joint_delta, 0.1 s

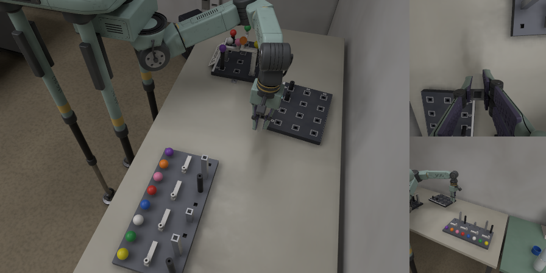R joints -37 105 76 108 70 98 19, 645 -156 152, -1 0 -100, -100 6 0, 17. Torso joints 612. Base. Camera 667 -814 876, -19 60 -78, 96 28 -1

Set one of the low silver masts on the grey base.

R447476497489528515572483 B500500500
